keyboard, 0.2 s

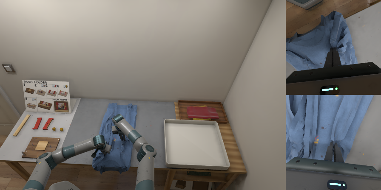R -139 1328 824, 8 100 0, 99 -8 9, 7. L -271 1329 705, 0 98 20, -95 -7 30, 2. Base. Camera 1349, 1 70 71, 100 -2 0

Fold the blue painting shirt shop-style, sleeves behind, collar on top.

R> d1 r5 j1 x2 L> a1 r5 s1 x1
